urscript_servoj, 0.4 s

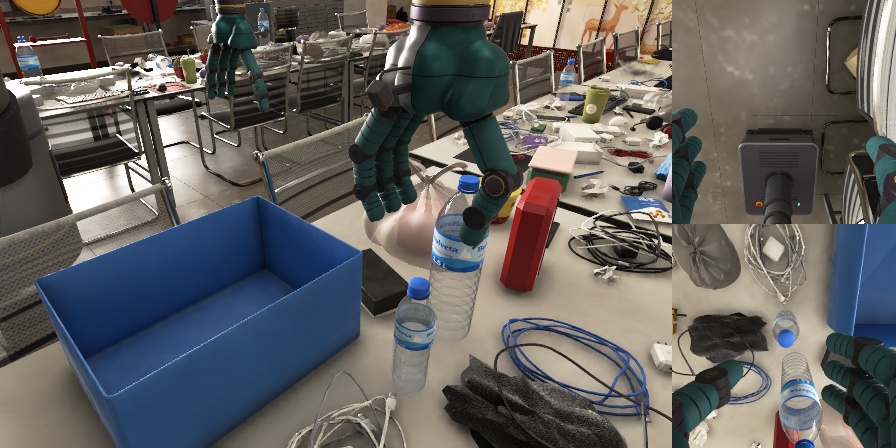R joints 68 37 18 58 -23 69 -141, 424 -948 348, 0 -1 -100, 0 100 -1, 101, tips 0 -66 232, 37 63 234, 0 63 235, -37 62 235. L joints -32 52 -20 88 -5 49 112, 717 -35 288, 0 0 -100, 0 -100 0, 202, tips 0 120 232, 37 -117 234, 0 -117 234, -37 -117 234. Torso joints 169. Camera -32 -1240 632, 60 62 -50, 72 -69 -1
servoj([1.1955, 0.6529, 0.3081, 1.0116, -0.4060, 1.2105, -2.4593]) # right
rq_move(128) # right
set_thumb([0.000, -0.066, 0.232]) # right
set_index([0.037, 0.063, 0.234]) # right
set_middle([0.000, 0.063, 0.235]) # right
set_ring([-0.037, 0.062, 0.235]) # right
servoj([-0.5548, 0.9038, -0.3410, 1.5324, -0.0857, 0.8498, 1.9542]) # left
rq_move(0) # left
set_thumb([0.000, 0.120, 0.232]) # left
set_index([0.037, -0.117, 0.234]) # left
set_middle([0.000, -0.117, 0.234]) # left
set_ring([-0.037, -0.117, 0.234]) # left
set_torso([0.169])

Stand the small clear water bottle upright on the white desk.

servoj([1.1803, 0.6324, 0.3097, 0.9519, -0.3955, 1.2998, -2.4718]) # right
rq_move(129) # right
set_ring([-0.037, 0.063, 0.235]) # right
servoj([-0.5552, 0.9035, -0.3412, 1.5331, -0.0859, 0.8487, 1.9544]) # left
